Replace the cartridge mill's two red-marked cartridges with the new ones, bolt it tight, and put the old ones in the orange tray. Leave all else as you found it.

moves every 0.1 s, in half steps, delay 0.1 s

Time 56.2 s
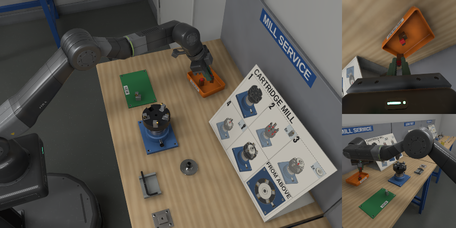C554 R538740472544590499521491597012e429670437

R498538500
R496532500
R498522500502500500514
R498512498502500500513
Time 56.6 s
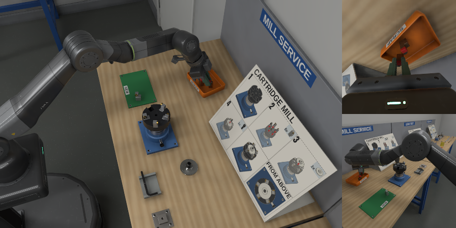C554 R538748472544590500521491597012e430672437

hold
R498496498
hold
hold
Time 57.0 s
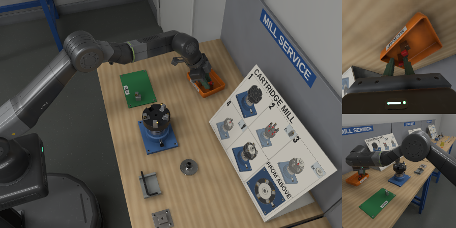C554 R538749472544590500521490597025e430672437

hold
hold
R498484498
R494468497500504500500
R469454489501524506500
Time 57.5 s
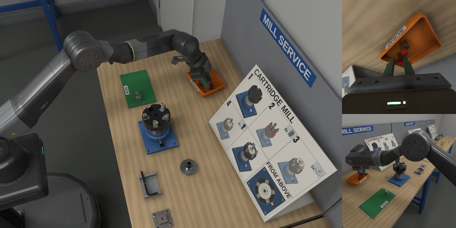C554 R538745472544590500522490597025e429671437

R436452481502544516500
R399462475504556520500
R372480467506562521500
R359486465508564521500
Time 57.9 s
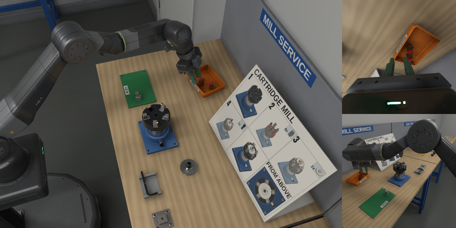C554 R522739468532594490553492585025e424662437

R358488465510564521500
R358490467512564519500
R360490469514564519500
R364490472518562516500
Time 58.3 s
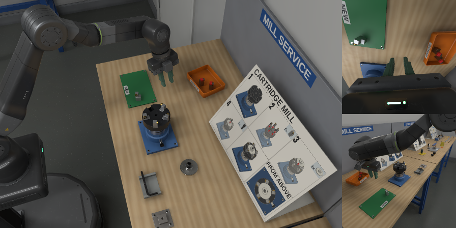C554 R492736461513598488586495550025e410645431

R375494475517560512500
R406512482515554510500
R440532488515544508500
R473536495509526505500
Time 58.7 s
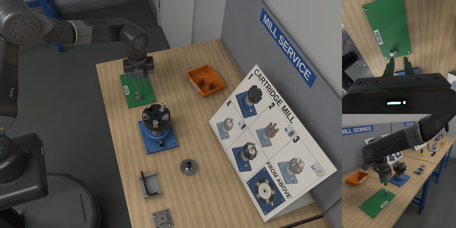C554 R469738457502600497599498510025e397632423

R490522497
R496510498
hold
hold
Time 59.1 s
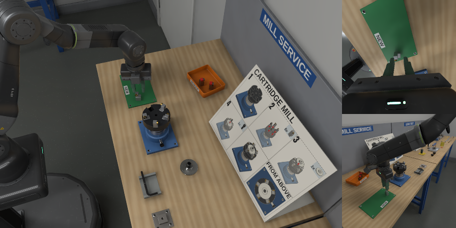C554 R467742457500600500600500503025e397632423

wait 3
R494482501
R488470503
R485484506502502500500
R486508505
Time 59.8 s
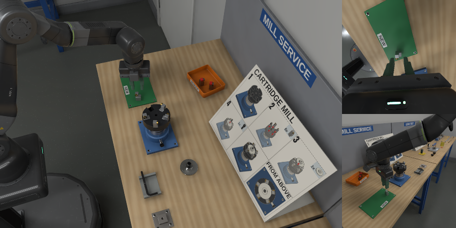C554 R465738458501600500600499503025e395631422

R494518503
R498516498
R498510498
hold
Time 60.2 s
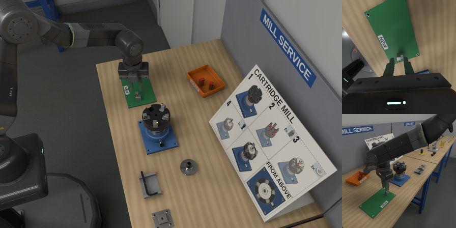C554 R464742458500600500600500502025e395631423

hold
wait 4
R498514498500498500500
R498528496
R498532498500498500500
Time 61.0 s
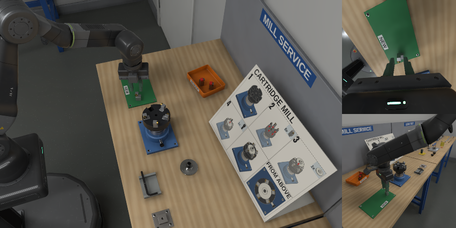C554 R464744458500600500600500503025e397632424

R500524498
R498514498
hold
hold
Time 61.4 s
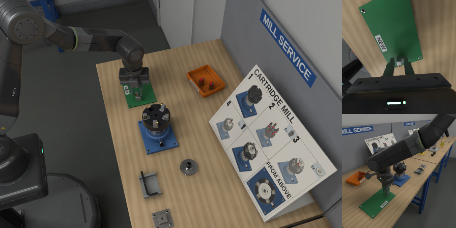C554 R464749458500600500600500504025e398634425

R500498498500500500475
R500498498
hold
hold
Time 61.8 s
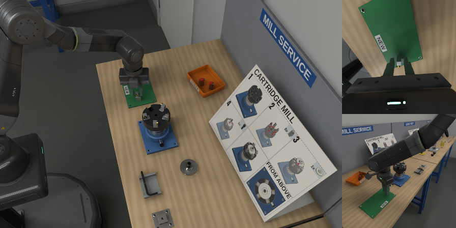C554 R464749458500600500600500504014e398634425

hold
hold
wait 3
R498488498
R500474496500504500500
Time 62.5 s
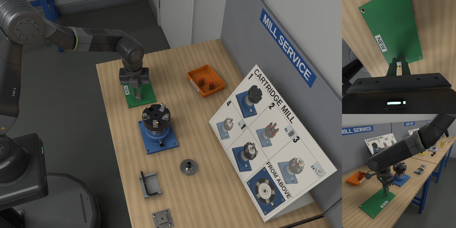C554 R464749458500600500600500504012e398633425

R508446483500520500500
R518422464500540500500
R530410439500552500500
R540412417500558500500
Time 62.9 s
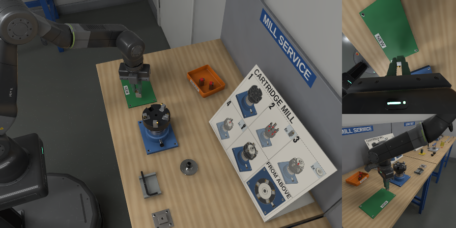C554 R467736453500600500599500483012e394629418

R547412409500560500500
R545414411500560500500
R540420417500556500500
R536432426498550500500
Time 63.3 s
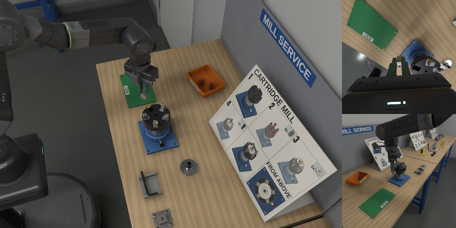C554 R475720436500600501584500446012e394626409

R526468445498546500500
R517506466500540500500
R506528483500524500500
R501530494
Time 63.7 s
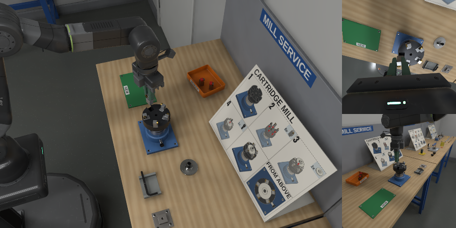C554 R481712424500600500561500421012e395625405

R498518500
R498506500
hold
hold
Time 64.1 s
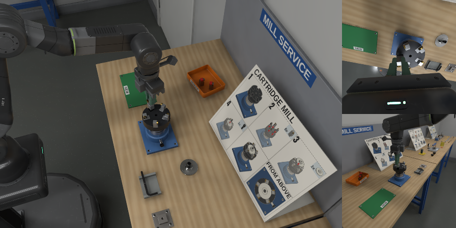C554 R482717423500600500558500419012e397626405

hold
hold
R496498500
R496498502
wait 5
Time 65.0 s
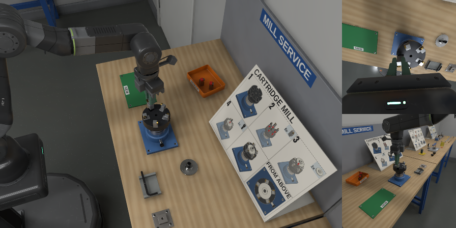C554 R482717424500600500558500419012e397626405

hold
R498500498
R498504498498500500500
R498508498
R498508500
R500506498
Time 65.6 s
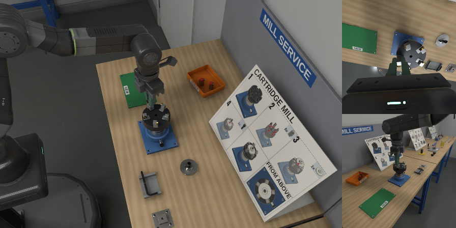C554 R482719424500600499558500419012e397627406

R500506498
R498508498
R498510500500500500500
R498510500
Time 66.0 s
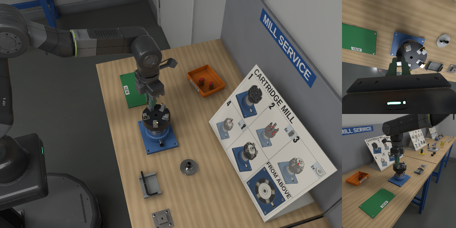C554 R482721424500600499558500419012e398627406

R498510498
R498510498
R498508498
R498508500
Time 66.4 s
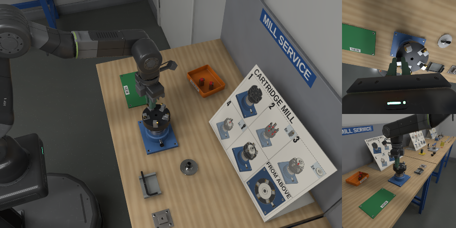C554 R482723424500600499558500419012e399627406

R498506500
R498504500
hold
R498500498
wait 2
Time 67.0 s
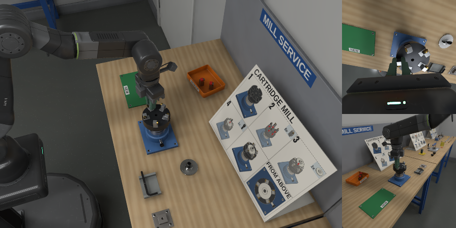C554 R482724424500600499558500419012e399628406

R498500498500500500515
R498500498500500500513
hold
hold
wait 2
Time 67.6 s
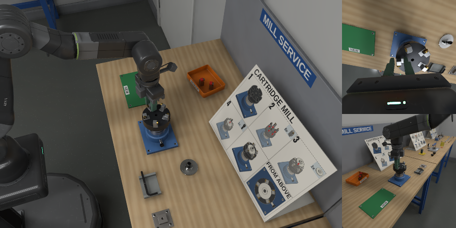C554 R482724423499600499558500419025e399628406

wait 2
R498484500
R500466498500500500511
R503442486
R504428465
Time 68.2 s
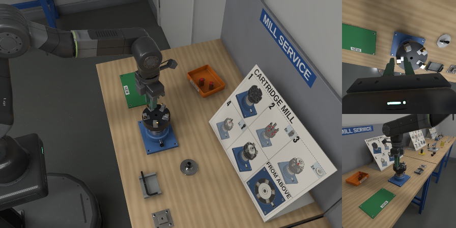C554 R482718422499600499558500419025e397626405

R509444429
R519474397
R551492396
R585500411
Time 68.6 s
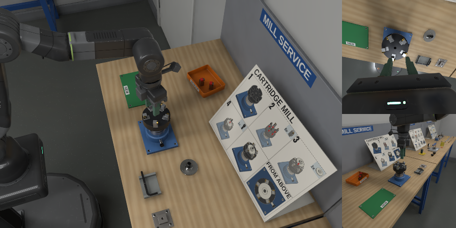C554 R488710404500600500558500419036e399626398

R600514423
R599528427500500498500
R582558437
R561588447
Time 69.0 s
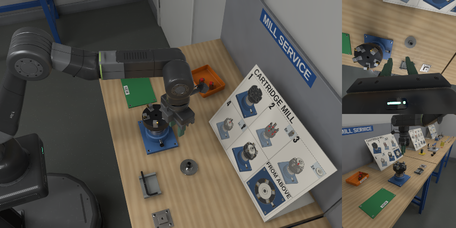C554 R507715390500600500558500419036e414635394

R540606462
R524608475
R512594485
R507572489
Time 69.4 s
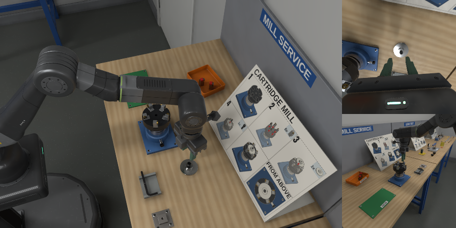C554 R515737382499600500558500419036e427647391

R503544494
R500524498
R498510500
hold
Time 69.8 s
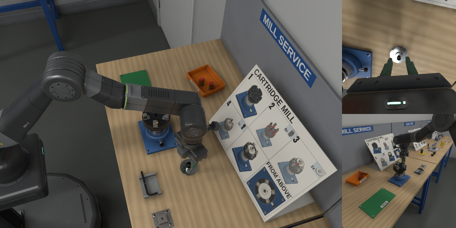C554 R516746380500600500558500419036e431651391

hold
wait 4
R498508500
R498520500
R498530502
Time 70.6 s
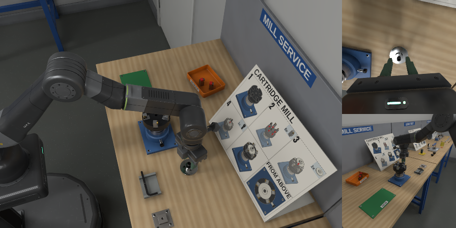C554 R516749380500600500558500419036e432652391

R500532502
R500526500
R498516500
R496506500
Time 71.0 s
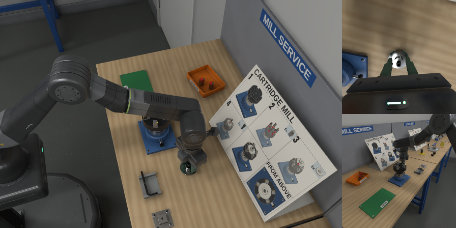C554 R516754380500600500558500419036e434654391

hold
hold
R498498500502500498464
hold
R498498500500500500500
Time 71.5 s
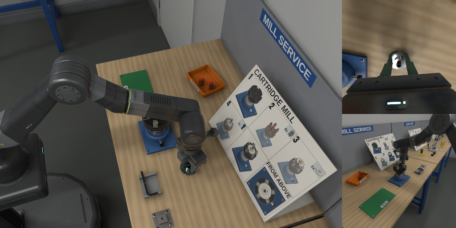C554 R516755380501600500558500419036e434654391

hold
hold
hold
hold
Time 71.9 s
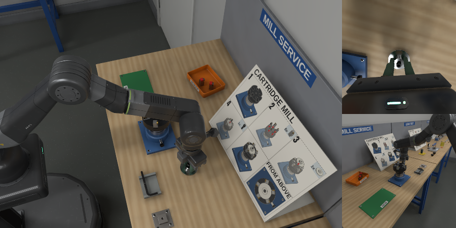C554 R516755380500600500558500419022e434654391

hold
R498486500
R496466502
R491432509500502500500
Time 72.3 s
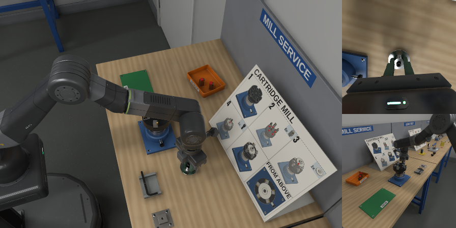C554 R516752380500600500558500419023e433653391

R482402518500506500500
R475384527500508500500
R468382538500506500500
R453394553500506500500
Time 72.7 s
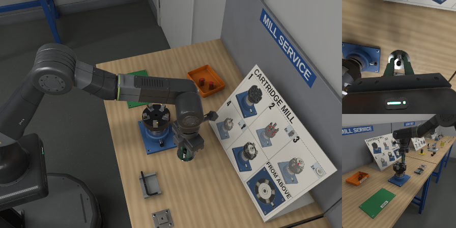C554 R512733385500600500555500416023e426645392

R439410567500508500500
R426432580500508500500
R423452587500508500500
R426464584500506502500
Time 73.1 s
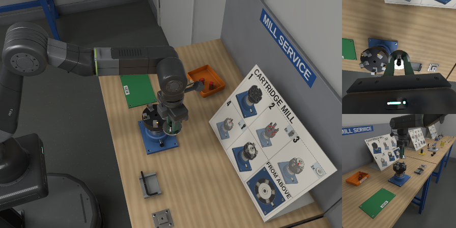C554 R497714402501600500549499413023e407631398

R435474573500506502500
R453500551500506500500
R471524531
R485530514
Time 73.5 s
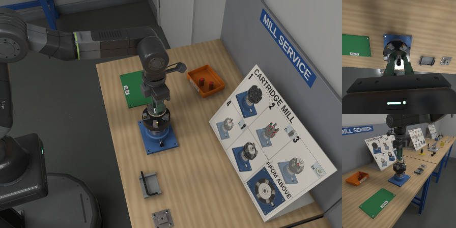C554 R487713414501600500546499411023e400627401

R494520503
R498508498
R498500500500502500500
R498498500
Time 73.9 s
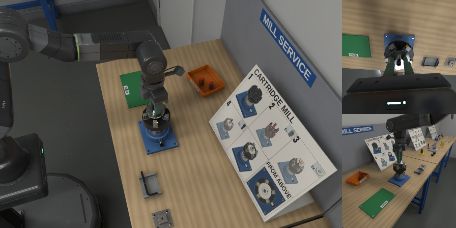C554 R486717415500600500545500411023e400627402

hold
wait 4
R500500500
R500504500
R500510500
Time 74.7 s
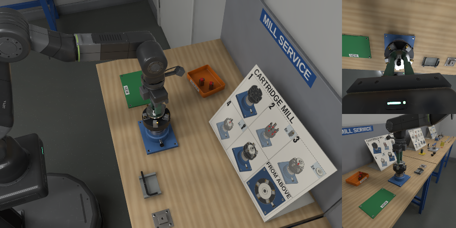C554 R487718415500600500545500411023e400627403

R498514498
R498514498
R498514500
R498512500
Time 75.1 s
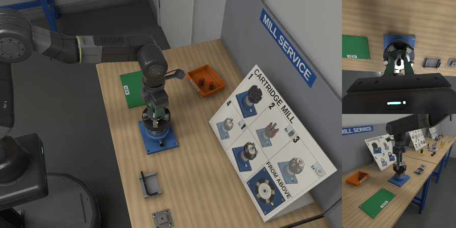C554 R487721415500600500545500411023e401628403

R498508500500498500515
R498502500500498500505
hold
hold
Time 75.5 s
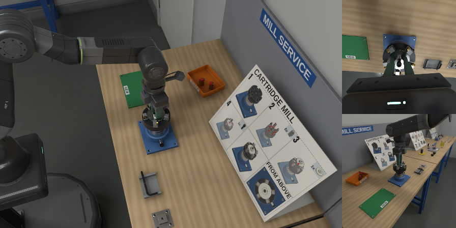C554 R487723415500600500546500411039e402628403

hold
R498500498
hold
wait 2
R496488500
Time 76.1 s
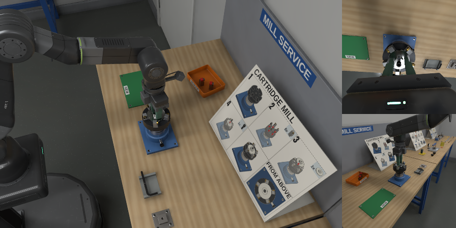C554 R487723415500600500546500411028e402628403

R496480498
R496478498
R498484498
R498490500
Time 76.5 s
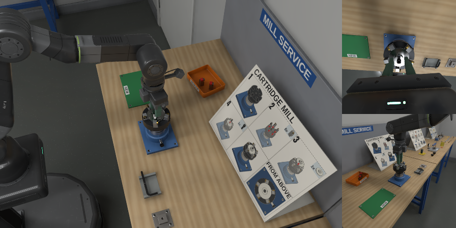C554 R486720415500600500546500411028e401628403

hold
hold
R498500498502500500471
hold
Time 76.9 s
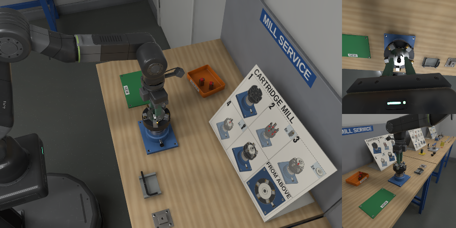C554 R486719415500600500546500411028e400627403

hold
R498498500
hold
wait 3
R500498500500516500500
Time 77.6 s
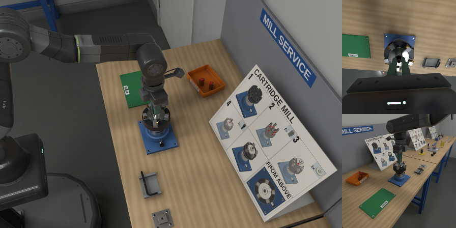C554 R486719415500600501546500411012e400627402

R500498500500534500500
R500498500500558500500
R500498500500580500500
R500498500500592500500
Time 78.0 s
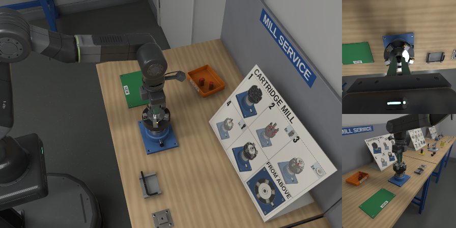C554 R486719415500600500523500403012e400628402

R500498500498596498500
R500498498498598498500
R500498498500598500500
R498498498500598500500
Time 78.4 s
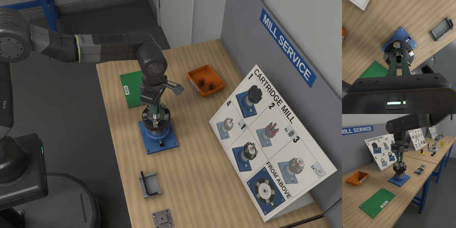C554 R486719415500600500447500415012e401628403

R498498498500598498500
R498498498500598498500
R498498498500596500500
R498498498500594500500
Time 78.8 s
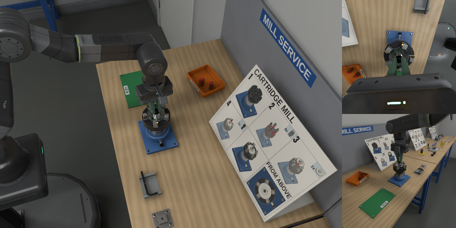C554 R486719415500600500404500473011e401628403

R498498498500590500500
R498498498500576500500
R498498498500562500500
R498498498500542500500
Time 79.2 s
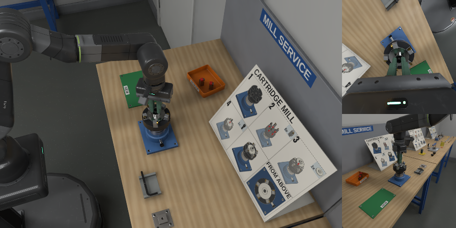C554 R486719415500600500404500528011e401628403

R498498498500526500515
R498498498500512500507
hold
hold
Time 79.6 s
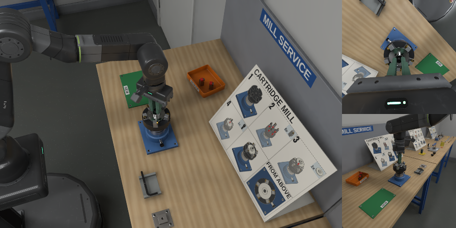C554 R487719415500600500413500550011e401628403

hold
hold
hold
hold
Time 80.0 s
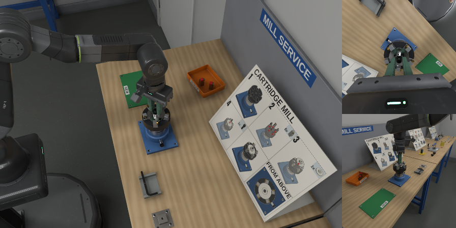C554 R486719415500600500413500549018e401628403

R498486500
R498472496500498498497
R494464485497488492507
R490470465493478487500
R485498437492472483500
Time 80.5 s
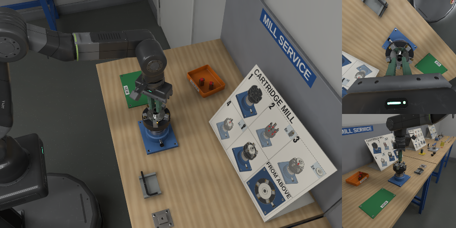C554 R486714413503600498410504544015e396625401

R479530414494470483500
R476546402494468481500
R475548400494466479500
R475548400495464476500
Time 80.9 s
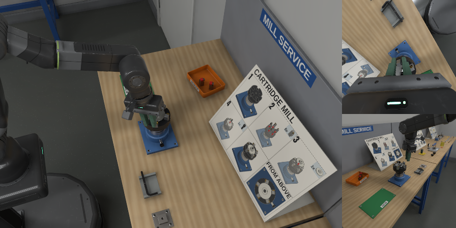C554 R482720394518598496404518521015e388620393

R473548400497466476500
R473546400500466478500
R474546402500466478500
R476546406500468478500
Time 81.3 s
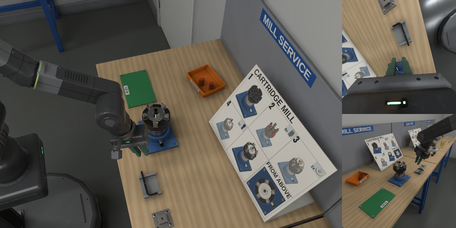C554 R476731372535594502406535496015e384619385

R479544418502470480500
R494546446502472484500
R509546475501476486500
R514540495501486492500
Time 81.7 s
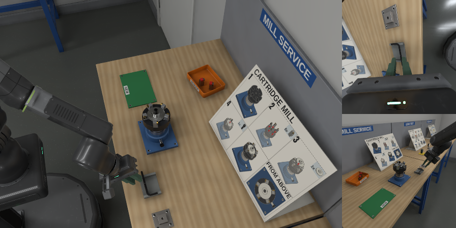C554 R474741358547588512415548477015e390621376

R510526503
R506512503
hold
hold
